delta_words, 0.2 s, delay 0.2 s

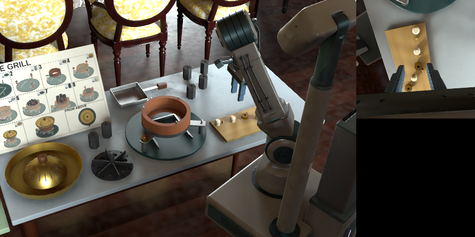R 249 1115 1513, -1 100 -1, -38 0 93, 42. Base. Camera 1259, 2 63 77, 100 -3 0

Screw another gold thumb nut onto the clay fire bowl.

R right 39 down 65 away 21 ccw 14
